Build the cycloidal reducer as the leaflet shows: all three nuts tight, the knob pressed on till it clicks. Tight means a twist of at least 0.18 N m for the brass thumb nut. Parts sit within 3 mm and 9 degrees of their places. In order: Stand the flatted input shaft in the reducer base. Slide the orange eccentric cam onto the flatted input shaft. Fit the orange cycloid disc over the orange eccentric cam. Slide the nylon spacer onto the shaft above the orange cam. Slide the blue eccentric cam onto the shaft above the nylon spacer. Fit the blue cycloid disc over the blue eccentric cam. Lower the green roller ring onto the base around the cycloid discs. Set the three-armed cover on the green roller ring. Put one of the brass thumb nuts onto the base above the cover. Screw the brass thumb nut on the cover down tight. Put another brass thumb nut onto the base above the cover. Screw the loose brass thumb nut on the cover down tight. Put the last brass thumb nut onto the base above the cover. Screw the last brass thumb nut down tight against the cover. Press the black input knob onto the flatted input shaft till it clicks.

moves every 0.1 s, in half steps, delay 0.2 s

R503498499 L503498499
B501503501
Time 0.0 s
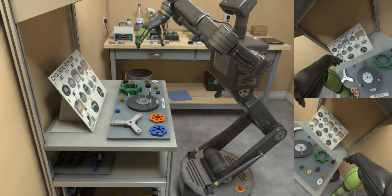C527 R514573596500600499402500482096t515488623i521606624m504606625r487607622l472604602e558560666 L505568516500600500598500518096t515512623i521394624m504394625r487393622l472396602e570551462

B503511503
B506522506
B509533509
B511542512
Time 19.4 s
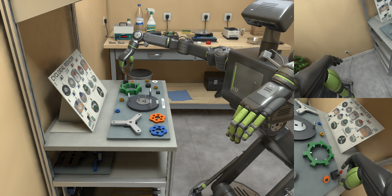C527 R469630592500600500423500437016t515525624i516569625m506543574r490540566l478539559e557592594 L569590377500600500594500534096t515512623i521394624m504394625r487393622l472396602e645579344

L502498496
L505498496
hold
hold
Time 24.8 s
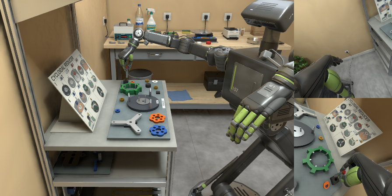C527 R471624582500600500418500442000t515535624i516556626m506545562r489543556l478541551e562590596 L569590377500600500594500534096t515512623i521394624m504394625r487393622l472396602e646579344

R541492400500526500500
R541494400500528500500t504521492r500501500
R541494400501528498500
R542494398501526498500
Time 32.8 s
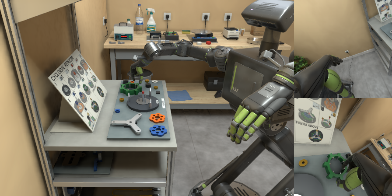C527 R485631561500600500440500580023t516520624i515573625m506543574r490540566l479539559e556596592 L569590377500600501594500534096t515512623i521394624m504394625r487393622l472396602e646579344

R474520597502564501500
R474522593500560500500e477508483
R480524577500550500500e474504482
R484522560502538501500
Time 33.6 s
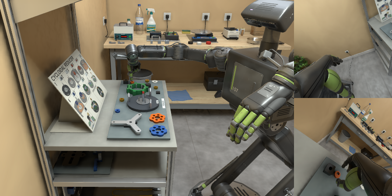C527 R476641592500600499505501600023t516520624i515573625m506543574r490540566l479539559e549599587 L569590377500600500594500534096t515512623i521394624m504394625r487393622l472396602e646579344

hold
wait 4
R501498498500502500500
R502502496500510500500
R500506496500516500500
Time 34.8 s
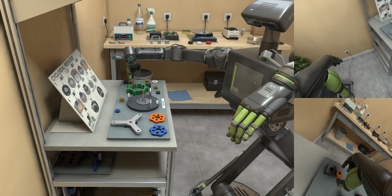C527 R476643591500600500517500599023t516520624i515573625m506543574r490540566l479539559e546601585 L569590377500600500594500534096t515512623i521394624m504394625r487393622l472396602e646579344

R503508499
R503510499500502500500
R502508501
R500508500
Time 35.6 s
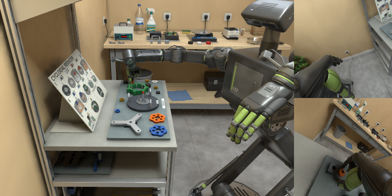C527 R476648591500600500519501598023t516520624i515573625m506543574r490540566l479539559e546602584 L569590377500600501594500534096t515512623i521394624m504394625r487393622l472396602e646579344

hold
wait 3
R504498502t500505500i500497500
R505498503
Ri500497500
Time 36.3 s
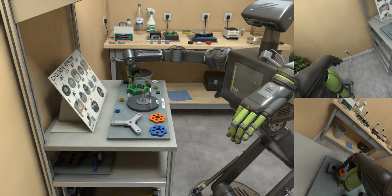C527 R476647591500600500519500598023t515520624i515573625m506543574r490540566l479539559e546602584 L569590377500600500594500534096t515512623i521394624m504394625r487393622l472396602e646579344

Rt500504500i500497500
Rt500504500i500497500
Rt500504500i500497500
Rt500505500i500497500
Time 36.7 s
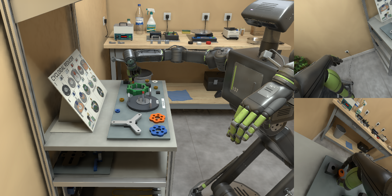C527 R477647591500600500519501598016t515525624i516569625m506543574r490540566l479539559e547602584 L569590377500600500594500534096t515512623i521394624m504394625r487393622l472396602e646579344

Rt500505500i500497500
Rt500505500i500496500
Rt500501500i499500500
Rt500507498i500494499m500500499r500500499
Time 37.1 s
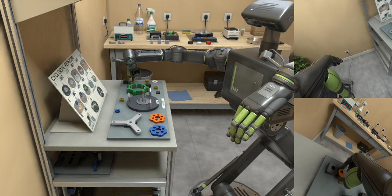C527 R477647591500600500519501598011t515528625i516566625m506543574r490540566l479539559e546602584 L569590377500600500594500534096t515512623i521394624m504394625r487393622l472396602e646579344

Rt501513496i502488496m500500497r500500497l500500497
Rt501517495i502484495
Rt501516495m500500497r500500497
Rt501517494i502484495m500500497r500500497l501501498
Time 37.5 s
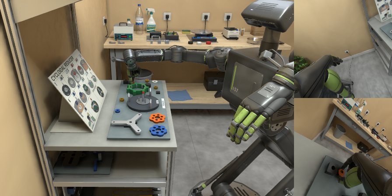C527 R477647591500600500519500598009t515530624i516565625m507543572r490540564l479539558e547602584 L569590377500600500594500534096t515512623i521394624m504394625r487393622l472396602e646579344

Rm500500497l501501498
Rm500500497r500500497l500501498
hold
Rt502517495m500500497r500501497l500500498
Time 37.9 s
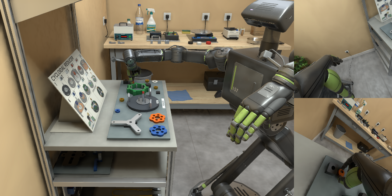C527 R477648591500600500519500598009t515530624i515564625m507544568r490540561l479540555e547602584 L569590377500600500594500534096t515512623i521394624m504394625r487393622l472396602e646579344

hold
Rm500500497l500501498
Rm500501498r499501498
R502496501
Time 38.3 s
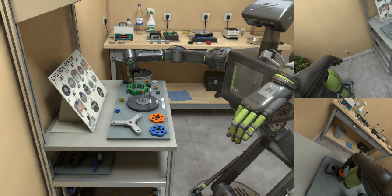C527 R477648591500600500519500598009t515530624i515565625m507544564r490541557l478541552e546602584 L569590377500600500594500534096t515512623i521394624m504394625r487393622l472396602e646579344

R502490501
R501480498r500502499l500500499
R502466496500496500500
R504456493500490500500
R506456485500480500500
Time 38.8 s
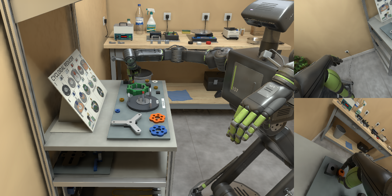C527 R477645591500600500518500598009t515530624i515565625m507545563r490542556l478542551e547601585 L569590377500600500594500534096t515512623i521394624m504394625r487393622l472396602e646579344

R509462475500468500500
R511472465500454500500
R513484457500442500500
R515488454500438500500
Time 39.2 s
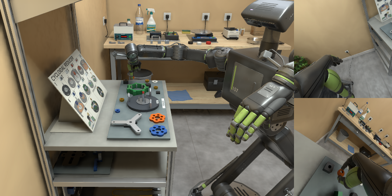C527 R478636587500600500499500600009t515530624i515565625m507545563r490543555l478542551e551598589 L569590377500600500594500534096t515512623i521394624m504394625r487393622l472396602e646579344

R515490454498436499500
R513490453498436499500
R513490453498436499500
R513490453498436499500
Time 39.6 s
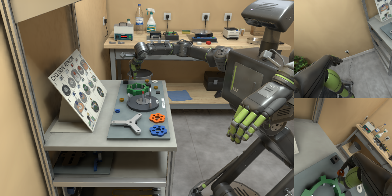C527 R481634577500600500453500588009t515530624i515565625m507545563r490543555l478542551e559594595 L569590377500600500594500534096t515512623i521394624m504394625r487393622l472396602e646579344

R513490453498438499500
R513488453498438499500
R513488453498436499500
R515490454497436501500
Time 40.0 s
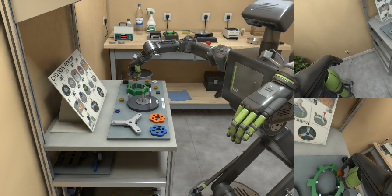C527 R484632566501600501417500556009t515530624i515565625m507545563r490543555l478542551e567589599 L570590377500600500594500534096t515512623i521394624m504394625r487393622l472396602e646579344

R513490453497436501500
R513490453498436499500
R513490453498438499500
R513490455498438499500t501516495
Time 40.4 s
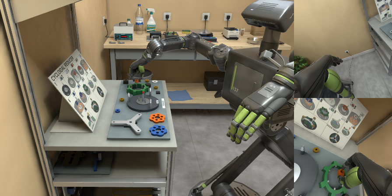C527 R487630556500600500400500509009t515530624i515565625m507545563r490543555l478542551e572585600 L570590377500600500594500534096t515512623i521394624m504394625r487393622l472396602e646579344

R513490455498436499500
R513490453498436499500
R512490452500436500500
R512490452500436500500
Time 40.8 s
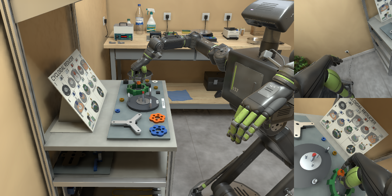C527 R490628546500600500408501462009t515530624i515565625m507545563r490543555l478542551e572585600 L570590377500600500594500534096t515512623i521394624m504394625r487393622l472396602e646579344

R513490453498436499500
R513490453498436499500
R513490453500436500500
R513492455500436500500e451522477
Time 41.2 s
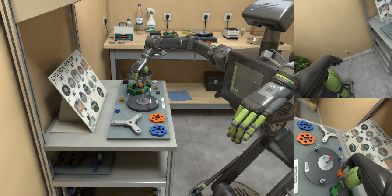C527 R493626535500600500436500423009t515530624i515565625m507545563r490543555l478542551e565590598 L570590377500600500594500534096t515512623i521394624m504394625r487393622l472396602e646579344

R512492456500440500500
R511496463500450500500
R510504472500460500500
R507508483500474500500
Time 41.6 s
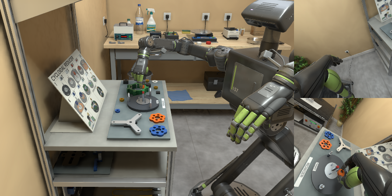C527 R495625525499600500478500402009t515530624i515565625m507545563r490543555l478542551e554595592 L569590377500600500594500534096t515512623i521394624m504394625r487393622l472396602e646579344

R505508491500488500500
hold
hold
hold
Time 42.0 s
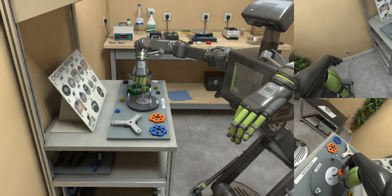C527 R496627522499600500495500400009t515530624i515565625m507545563r490543555l478542551e552596590 L569590377500600500594500534096t515512623i521394624m504394625r487393622l472396602e646579344

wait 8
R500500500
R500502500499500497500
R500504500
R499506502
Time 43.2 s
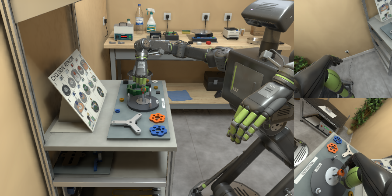C527 R496627522500600500494500400009t515530624i515565625m507545563r490543555l478542551e552597589 L569590377500600500594500534096t515512623i521394624m504394625r487393622l472396602e646579344

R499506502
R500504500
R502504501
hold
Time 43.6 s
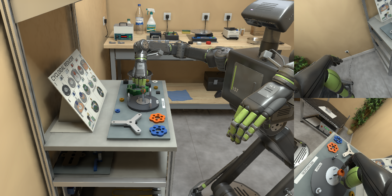C527 R496629522501600500494500400009t515530624i515565625m507545563r490543555l478542551e552597589 L569590377500600500594500534096t515512623i521394624m504394625r487393622l472396602e646579344

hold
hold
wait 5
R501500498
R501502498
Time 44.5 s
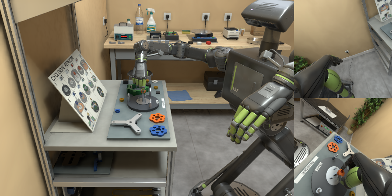C527 R496629522501600500494500400009t515530624i515565625m507545563r490543555l478542551e552597590 L569590377500600500594500534096t515512623i521394624m504394625r487393622l472396602e646579344

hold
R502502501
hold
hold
